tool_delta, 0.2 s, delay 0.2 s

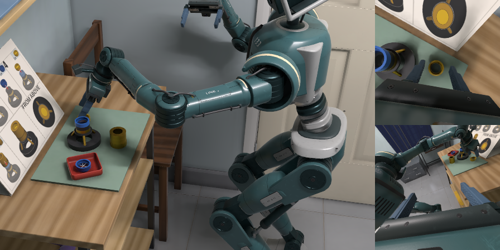R 64 867 1898, -22 38 -90, -95 11 28, 110. L -312 1032 1588, -49 87 -5, -11 0 99, 60. Base. Camera 1090, 1 56 83, 100 -2 0

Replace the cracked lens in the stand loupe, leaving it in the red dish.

R500500500 L489500519500500500492 B500500500
